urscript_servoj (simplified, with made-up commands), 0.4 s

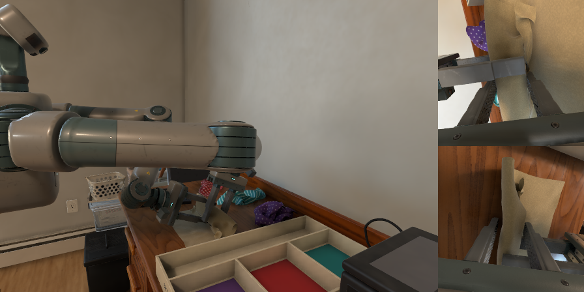R joints 90 35 -101 90 -70 93 -34, 556 -202 29, -40 1 -92, -91 4 40, 46. L joints 93 -18 -124 109 31 -104 46, 559 -168 43, 91 -4 -40, -40 2 -91, 54. Torso joints 582. Base. Camera 158 -876 423, 52 84 -18, 85 -52 2
right: servoj([1.5706, 0.6077, -1.7550, 1.5728, -1.2291, 1.6159, -0.5871])
right: rq_move(163)
left: servoj([1.6218, -0.3183, -2.1574, 1.8972, 0.5468, -1.8069, 0.8114])
left: rq_move(148)
set_torso([0.582])
set_base([0.000, 0.000, 0.0000])

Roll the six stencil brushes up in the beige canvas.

right: servoj([1.5690, 0.6097, -1.7550, 1.5762, -1.2291, 1.6140, -0.5863])
right: rq_move(169)
left: rq_move(154)
